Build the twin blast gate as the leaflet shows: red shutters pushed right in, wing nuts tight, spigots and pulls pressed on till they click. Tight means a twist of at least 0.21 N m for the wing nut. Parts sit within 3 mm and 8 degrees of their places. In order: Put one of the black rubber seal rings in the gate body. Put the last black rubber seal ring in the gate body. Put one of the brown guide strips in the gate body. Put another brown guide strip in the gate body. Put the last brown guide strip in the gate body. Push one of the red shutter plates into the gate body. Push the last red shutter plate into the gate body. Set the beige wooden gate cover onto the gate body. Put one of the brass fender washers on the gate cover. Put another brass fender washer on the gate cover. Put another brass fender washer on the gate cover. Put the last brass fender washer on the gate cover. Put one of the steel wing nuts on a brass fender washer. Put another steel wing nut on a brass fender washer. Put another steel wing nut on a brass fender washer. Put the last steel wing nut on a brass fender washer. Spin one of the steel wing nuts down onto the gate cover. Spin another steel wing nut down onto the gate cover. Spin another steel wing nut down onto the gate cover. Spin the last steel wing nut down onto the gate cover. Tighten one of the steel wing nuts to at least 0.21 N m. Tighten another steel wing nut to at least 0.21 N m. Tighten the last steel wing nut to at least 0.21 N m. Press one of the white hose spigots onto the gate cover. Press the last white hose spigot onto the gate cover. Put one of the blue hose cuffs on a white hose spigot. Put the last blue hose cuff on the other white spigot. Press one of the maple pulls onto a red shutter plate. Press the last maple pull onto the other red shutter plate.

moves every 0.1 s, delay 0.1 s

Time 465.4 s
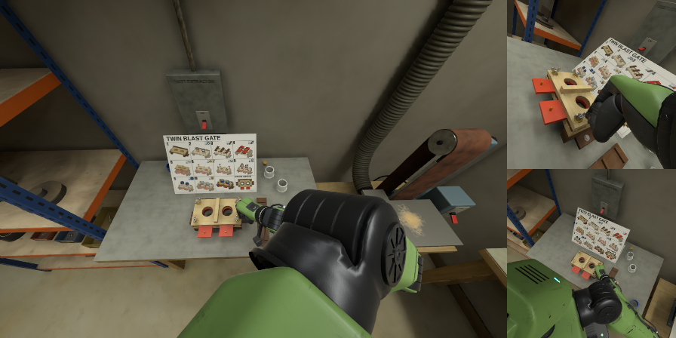C551 R486666322475596511433474570000t521544580i518546624m506543575r490540566e581615269 E451552

R499495522501501501500
R499499525502501501500i500502501
R499501525502501501500
R499503524502501502500
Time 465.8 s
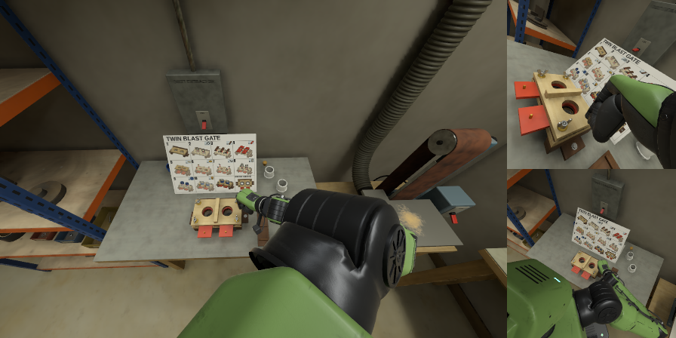C551 R486664331474596513434472570000t521544580i518546624m506543575r490540566e582612280 E451552

R499505522502500502500
R499506518502500501500
R499505514502501501500
R499508508
